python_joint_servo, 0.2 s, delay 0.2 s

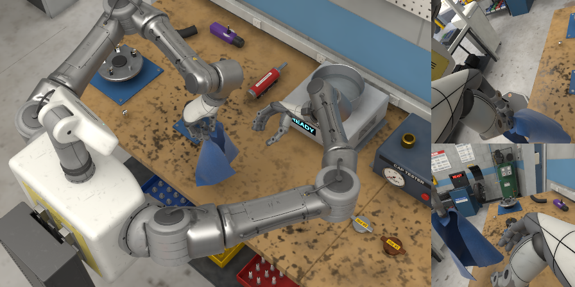R joints 73 48 -71 82 142 -69 -22, 579 -82 1146, -70 22 -68, 31 95 0, 47, tips 13 19 134, 25 82 135, 6 83 135, -11 84 131. L joints 97 35 -72 118 124 -99 -115, 443 10 1225, 16 -13 -98, 75 -63 20, 0, tips 16 -35 134, 25 -49 134, 8 -52 136, -11 -52 132. Torso joints 893. Camera -255 -811 2597, 40 45 -80, 68 -73 -7
right.servo_j([1.278, 0.844, -1.238, 1.426, 2.480, -1.213, -0.379])
right.gripper.move(0.047)
right.move_thumb(0.013, 0.019, 0.134)
right.move_index(0.025, 0.082, 0.135)
right.move_middle(0.006, 0.083, 0.135)
right.move_ring(-0.011, 0.084, 0.131)
left.servo_j([1.696, 0.606, -1.264, 2.064, 2.163, -1.719, -2.013])
left.gripper.move(0.000)
left.move_thumb(0.016, -0.035, 0.134)
left.move_index(0.025, -0.049, 0.134)
left.move_middle(0.008, -0.052, 0.136)
left.move_ring(-0.011, -0.052, 0.132)
torso.move(0.893)

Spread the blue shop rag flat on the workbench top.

right.move_ring(-0.011, 0.083, 0.131)
left.move_thumb(0.018, -0.058, 0.126)
left.move_index(0.022, -0.040, 0.130)
left.move_middle(0.006, -0.045, 0.132)
